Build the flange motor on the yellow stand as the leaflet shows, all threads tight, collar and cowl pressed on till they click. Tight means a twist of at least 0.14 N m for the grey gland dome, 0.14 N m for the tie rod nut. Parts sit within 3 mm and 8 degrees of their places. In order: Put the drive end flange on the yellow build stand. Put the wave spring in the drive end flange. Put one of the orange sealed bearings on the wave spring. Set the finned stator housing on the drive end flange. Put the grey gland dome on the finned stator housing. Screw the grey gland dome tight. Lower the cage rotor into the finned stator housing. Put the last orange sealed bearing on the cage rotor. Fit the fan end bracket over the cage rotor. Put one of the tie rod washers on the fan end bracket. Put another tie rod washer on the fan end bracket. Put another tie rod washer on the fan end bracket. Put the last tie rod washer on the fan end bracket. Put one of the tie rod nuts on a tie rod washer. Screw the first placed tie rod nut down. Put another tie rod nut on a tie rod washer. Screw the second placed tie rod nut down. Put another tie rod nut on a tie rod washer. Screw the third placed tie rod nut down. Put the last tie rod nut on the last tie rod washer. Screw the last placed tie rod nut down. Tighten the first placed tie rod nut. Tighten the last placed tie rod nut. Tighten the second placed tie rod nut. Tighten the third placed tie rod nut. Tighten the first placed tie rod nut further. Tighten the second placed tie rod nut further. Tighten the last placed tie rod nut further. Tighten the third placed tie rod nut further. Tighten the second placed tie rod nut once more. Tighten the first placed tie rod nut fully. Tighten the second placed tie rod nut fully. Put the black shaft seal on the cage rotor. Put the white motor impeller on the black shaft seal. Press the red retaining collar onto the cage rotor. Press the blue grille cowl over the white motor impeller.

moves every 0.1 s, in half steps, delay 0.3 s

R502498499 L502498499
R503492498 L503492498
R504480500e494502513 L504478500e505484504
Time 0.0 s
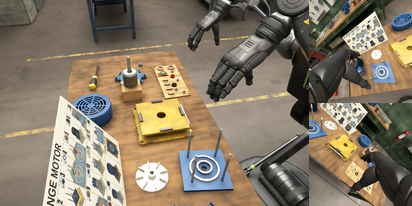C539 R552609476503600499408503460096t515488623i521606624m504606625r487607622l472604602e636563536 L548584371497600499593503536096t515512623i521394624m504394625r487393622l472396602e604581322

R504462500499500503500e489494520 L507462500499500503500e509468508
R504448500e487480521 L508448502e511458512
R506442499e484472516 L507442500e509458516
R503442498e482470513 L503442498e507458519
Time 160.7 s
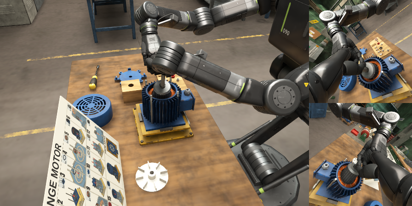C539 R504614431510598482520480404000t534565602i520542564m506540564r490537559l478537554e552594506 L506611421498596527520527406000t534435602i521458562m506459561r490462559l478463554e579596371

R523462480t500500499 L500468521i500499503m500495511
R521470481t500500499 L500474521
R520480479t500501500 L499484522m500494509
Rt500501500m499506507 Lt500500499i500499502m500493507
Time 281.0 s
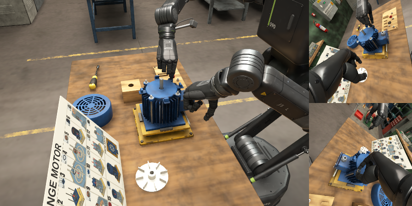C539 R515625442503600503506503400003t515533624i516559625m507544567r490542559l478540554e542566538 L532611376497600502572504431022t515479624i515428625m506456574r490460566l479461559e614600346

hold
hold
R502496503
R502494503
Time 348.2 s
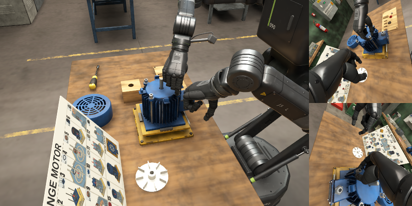C539 R521625418503600501472502404008t515530624i515563625m506543573r491540565l479539559e541569520 L532611376497600502572504431022t515479624i515428625m506456574r490460566l479461559e614601346

R501496522
R488496507
R479498503
R476498507
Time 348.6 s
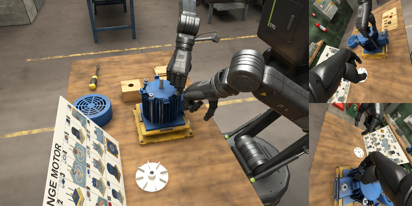C539 R524625421503600501472502404009t515530624i515565626m506544574r491541566l479539560e541569523 L532611376497600502572504431022t515479624i515428625m506456574r490460566l479461559e614601346

R473498518501502502500
R472498519
R470500492i498494498
R481502458i499490498
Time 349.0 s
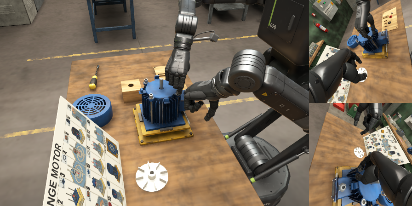C539 R522624420504600501473502404010t515530624i516565626m506544574r491541566l479539560e541569522 L532611376497600503572504431022t515479624i515428625m506456574r490460566l479461559e614601346

R499498459t500501500i500496499e503496452
R516498484i500500501
R522496499
R524498498i500501500
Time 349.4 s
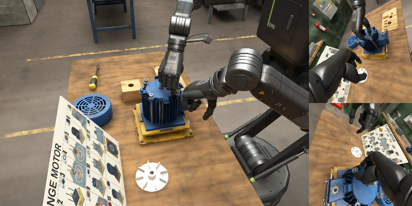C539 R516625417503600501472502404008t515529624i515562625m506544574r491541566l479539560e541570519 L531611377497600502572503430022t515479624i515428625m506456574r490460566l479461559e613601346

R520498491t505504500
R522498490t505506499
R523498517t505507499
R522498550
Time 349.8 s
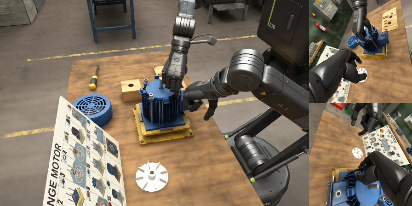C539 R520625416503600502472502404012t512526625i515563625m506544574r491541566l479539560e541569517 L532611377497600502572504431022t515479624i515428625m506456574r490460566l479461559e614601346

R505498548t499500500
R488496523t498498500
R480498505
R473498506
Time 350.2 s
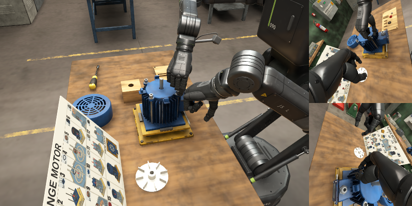C539 R524625420503600501472502404006t517532624i515563625m506544574r491541566l479539560e541569521 L532611376497600503572504431022t515479624i515428625m506456574r490460566l479461559e614601346

R472496516i498501500
R469496518
R461496492i498500500
R461496465i498493499e503496445
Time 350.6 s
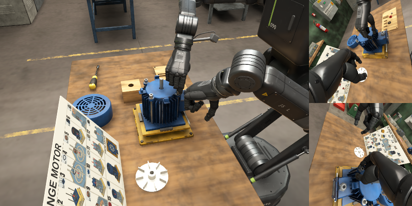C539 R523625420504600501473502404008t515530624i517564625m506544574r491541566l479539560e541570523 L532611376497600503572504431022t515479624i515428625m506456574r490460566l479461559e614601346

R491496461
R515496482i500499500
R527498498
R527496498
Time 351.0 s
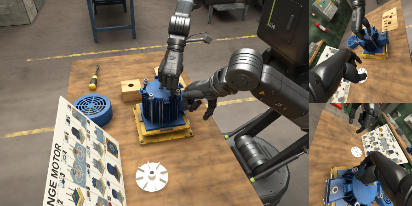C539 R516624416504600501472502404009t515530624i515564626m506544574r491541566l479539560e541569516 L531611377497600502572503430022t515479624i515428625m506456574r490460566l479461559e614600346

R522496490t504503500
R521498488t505505500
R522498518
R521498548t503507499
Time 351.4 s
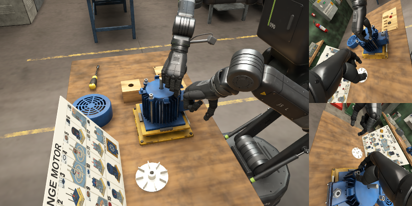C539 R520624416503600502472502404013t512526625i515564626m506544574r491541566l479539560e541569516 L532611377497600502572504431022t515479624i515428625m506456574r490460566l479461559e614600346

R506498547t500502500
R491498521t499499500
R481500507
R476500507i500496499e500496496
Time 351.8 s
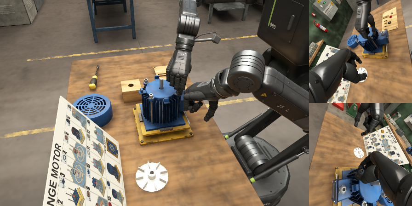C539 R524624420503600501472502404007t517532624i515566626m506544574r491541566l479539560e541568523 L532611376497600503572504431022t515479624i515428625m506456574r490460566l479461559e614600346

R475500517
R478498517i499493498
R479500491i500491498
R483500459i500490498
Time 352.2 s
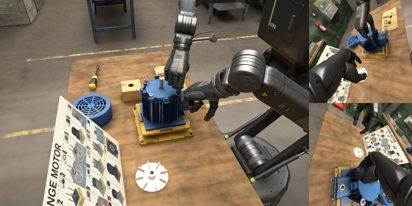C539 R521625421503600501473502404011t516530625i515569627m506544574r491541566l479539560e541568523 L532611376497600503572504431022t515479624i515428625m506456574r490460566l479461559e614601346

R498498460i500496499
R512496484i500501501
R520498498i500503501
R521498497t503503499
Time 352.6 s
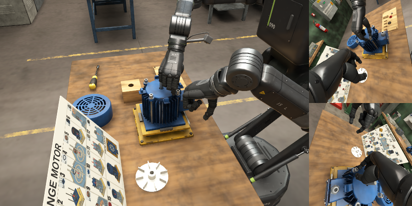C539 R517625416503600502472502404008t514529625i516560625m506544574r491541566l479539560e541569517 L532611377497600502572504430022t515479624i515428625m506456574r490460566l479461559e614601346

R522498490t504505499
R522496490
R525496516t504507499
R522494547t502507499e498488552
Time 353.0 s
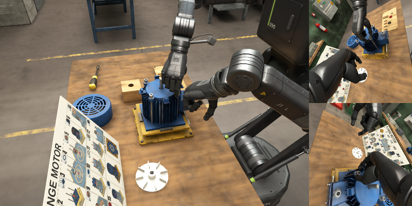C539 R520625416503600502472502404012t513526625i516563626m506544574r491541566l479539560e541569516 L532611377497600502572504431022t515479624i515428625m506456574r490460566l479461559e614601346

R506494547t500502500
R489496520t499499500
R480500505t499498500i499501500
R474500508t499498500
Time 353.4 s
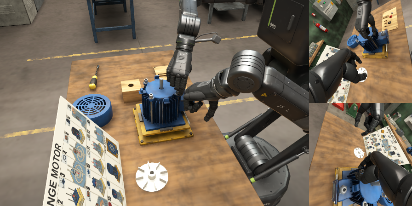C539 R524624421503600501472502404005t516533624i516563626m506544574r491541566l479539560e541567523 L532611376497600503572504431022t515479624i515428625m506456574r490460566l479461559e614600346

R475498517
R477498520i498498499
R477500492i499493498
R480500456i500492498
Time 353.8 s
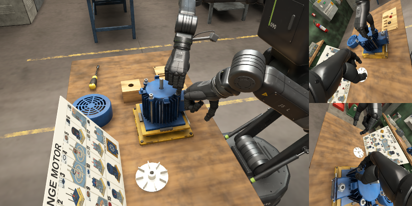C539 R522624420503600501473502404010t515531624i516568626m506544574r491541566l479539560e541568522 L532611376497600503572504431022t515479624i515428625m506456574r490460566l479461559e614600346

R490496455i500496499
R497496479i500499500
Ri500501500
Rt502502500
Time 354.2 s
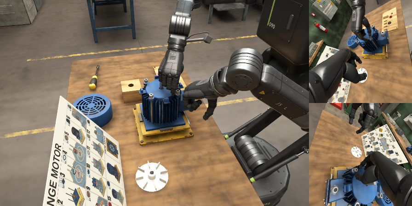C539 R516624417503600501472502404008t515530624i515563625m506544574r491541566l479539560e541569518 L532611377497600502572503430022t515479624i515428625m506456574r490460566l479461559e614600346

R505498504
R513498502
R521498504t503502500
R524498502
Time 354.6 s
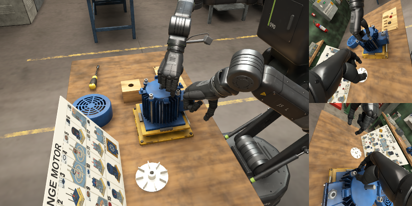C539 R516624415503600501472502404009t514529624i515563625m506544574r491541566l479539560e541569516 L532611377497600502572504431022t515479624i515428625m506456574r490460566l479461559e614600346

R526498497t506502500
R523498487e501492490
R522498485t508505499
R521498516t506507499
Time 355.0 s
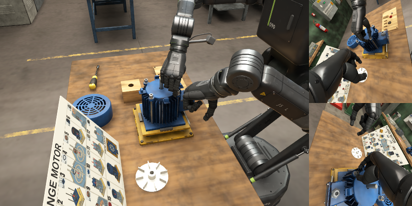C539 R519624416503600501472502404011t511528625i515563625m506544574r491541566l479539560e541569517 L532611377497600502572504431022t515479624i515428625m506456574r490460566l479461559e614600346

R521500548t502505499
R506500547t498500500
R490498522t496498500
R481496507
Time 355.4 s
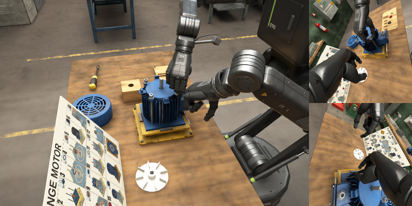C539 R524625418503600501472502404006t519532624i515563625m506544574r491541566l479539560e541567520 L532611376497600503572504431022t515479624i515428625m506456574r490460566l479461559e614601346

R477496509i499500501
R475496517
R475498521
R474500494i499493498
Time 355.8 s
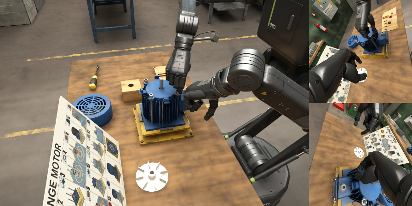C539 R522624420503600501473502404009t515531624i516565626m506544574r491541566l479539560e541568522 L532611376497600503572504431022t515479624i515428625m506456574r490460566l479461559e614601346

R480498461i500491498
R498496457i500496499
R512498481i499500500e502492483
R522498499i500501500
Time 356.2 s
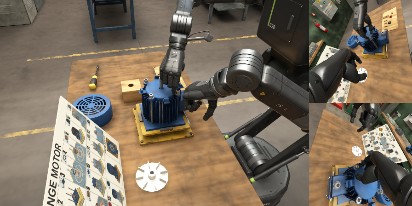C539 R517625420503600501472502404008t515530624i515564626m506544574r491541566l479539560e541569522 L531611377497600502572503431022t515479624i515428625m506456574r490460566l479461559e614601346

R522498499
R520498491t504504500i500501500
R519498485t505505499
R519498501t505507499
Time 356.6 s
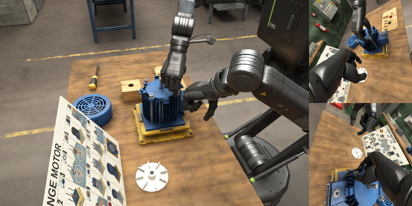C539 R519625416503600502472502404011t512527625i515563625m506544574r491541566l479539560e541568517 L532611377497600502572504431022t515479624i515428625m506456574r490460566l479461559e614601346

R515496522t504508499
R499496531t500503500
R485496522t499499500
R485498511t498498500
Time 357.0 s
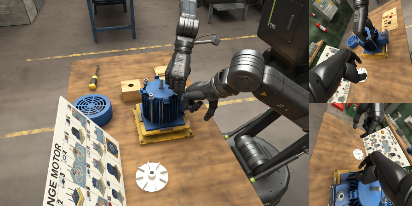C539 R523625416503600502472502404007t517532624i515563625m506544574r491541566l479539560e541567518 L532611376497600503572504431022t515479624i515428625m506456574r490460566l479461559e614601346

hold
hold
hold
R500474504
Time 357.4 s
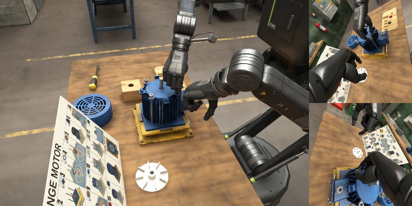C539 R520624418503600501472502404007t516531624i515563625m506544574r491541566l479539560e541568519 L532611377497600502572504431022t515479624i515428625m506456574r490460566l479461559e614601346

R500452512
R502438536500506500500
R504446567500510500500t500499500e503458561
R503470589500514500500e506474582
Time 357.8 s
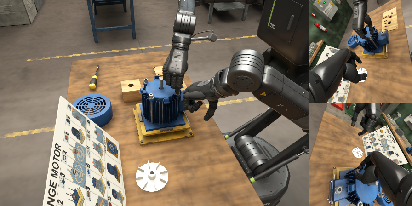C539 R520622418503600501472502404008t516531624i515563625m506544574r491541566l479539560e541567520 L532611376497600502572504431022t515479624i515428625m506456574r490460566l479461559e614601346

R503498602500516500500i500501500e510494589
R503526609500518500500e515508595
R504540615500520500500t500499500e523514600
R505550622501520497500e531522607
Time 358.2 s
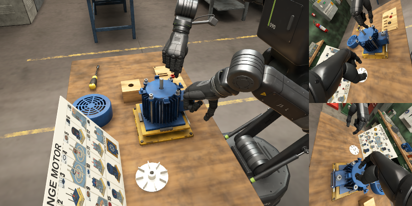C539 R520614435503600501463502407009t515530624i515563625m506544574r491541566l479539560e542561536 L532611377497600502572504431022t515479624i515428625m506456574r490460566l479461559e614601346

R509548624502520499500i500501500e539524604
R511548627500520500500e550522607
R512548629500522500500t500499500e559524602
R509548631500522500500e569524599
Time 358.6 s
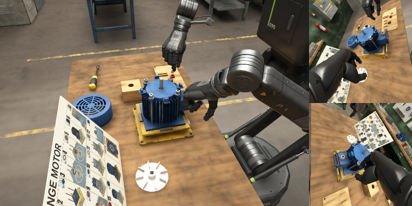C539 R521623459503600501450502413010t515529624i516564625m506544574r491541566l479539560e548564558 L532611376497600503572504431022t515479624i515428625m506456574r490460566l479461559e614601346

R505546633502520499500i500501500e576522592
R504548631502520499500e580514588
R506546626500520500500
R505540608500518500500i499501500
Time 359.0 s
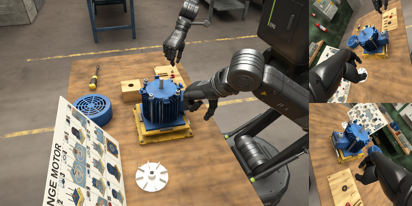C539 R522632482503600500439501421011t515528624i516564625m506544574r491541566l479539560e558568574 L532611377497600502572504431022t515479624i515428625m506456574r490460566l479461559e614600346

R504534595500516500500
R504538583502514499500
R504542579502512499500t500499500i500501500
R503548570500510500500
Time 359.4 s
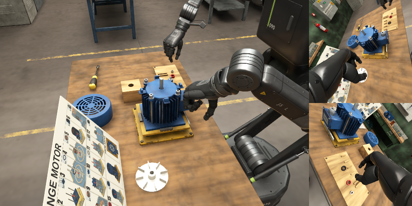C539 R523641506503600499429501429011t515528624i515565625m506544574r491541566l479539560e575571590 L532611377497600502572504431022t515479624i515428625m506456574r490460566l479461559e614601346

R504554560500510500500
R503556537
R502548515
R501530502
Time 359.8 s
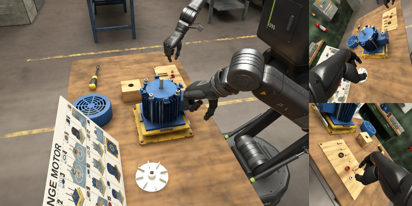C539 R523651522503600499423502436012t515528624i515566625m506544574r491541566l479539560e585573597 L532611377497600502572504431022t515479624i515428625m506456574r490460566l479461559e614601346

hold
hold
hold
hold
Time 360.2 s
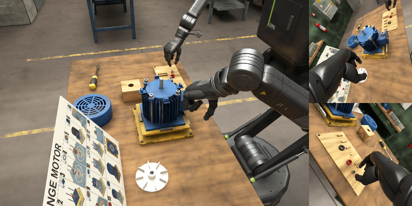C539 R523659525503600499422502437012t515527624i515566625m506544574r491541566l479539560e586575597 L532611377497600502572504431022t515479624i515428625m506456574r490460566l479461559e614601346

hold
R498496497
Re494492497
hold
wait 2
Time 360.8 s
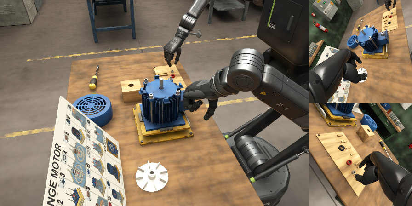C539 R523659525503600499422502437012t515527624i515566625m506544574r491541566l479539560e585575596 L532611377497600502572504431022t515479624i515428625m506456574r490460566l479461559e614601346

hold
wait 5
R501514497500502500500
R501530497
R501540497
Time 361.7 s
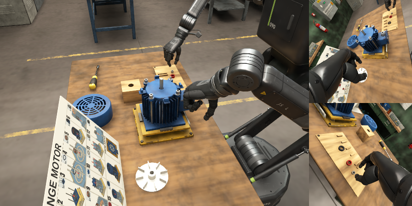C539 R523659525503600499422502437012t515527624i515566625m506544574r491541566l479539560e585574596 L532611377497600502572504431022t515479624i515428625m506456574r490460566l479461559e614601346

R499538498
R500532500
R500522500
R500510500
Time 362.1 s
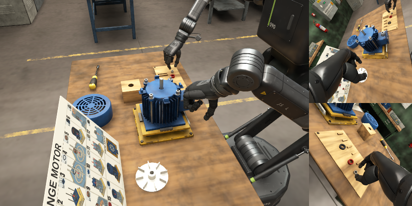C539 R523664524503600499422502438013t515527624i515566625m506544574r491541566l479539560e583576595 L532611377497600502572504431022t515479624i515428625m506456574r490460566l479461559e614601346

hold
hold
Rt500502500i500498500
Rt500505500i500496500
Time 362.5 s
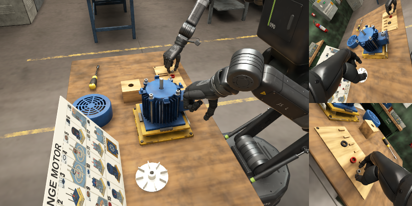C539 R523669524503600499422502438012t515527624i515566625m506544574r491541566l479539560e581579594 L532611377497600502572504431022t515479624i515428625m506456574r490460566l479461559e614601346

Ri500496500
Rt500504500i500496500
Rt500504500i500496500
Ri501496500
Rt500504500i501495500
Rt500501499i500498499
